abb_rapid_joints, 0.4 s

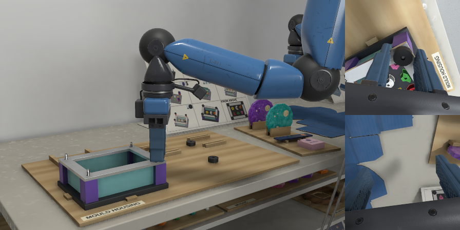R joints 8 11 103 0 -114 -8, 485 -272 141, 0 0 -100, 0 100 0, 94. L joints 47 0 107 0 -107 0, 320 476 88, 0 0 -100, -74 67 0, 36. Torso joints 793. Base. Camera -318 960 345, 76 -62 -21, -63 -77 1
T_ROB_R: MoveAbsJ [7.9,10.8,103.5,0.0,-114.3,-7.9], vmax, fine, tool0;
T_ROB_R: g_MoveTo 94.0;
T_ROB_L: MoveAbsJ [47.1,0.4,106.6,-0.2,-106.9,0.4], vmax, fine, tool0;
T_ROB_L: g_MoveTo 36.3;
Set_torso [793.0];
Set_base [0.0,0.0,0.0];

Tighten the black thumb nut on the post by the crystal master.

T_ROB_L: MoveAbsJ [47.4,0.4,106.6,0.2,-107.0,54.8], vmax, fine, tool0;
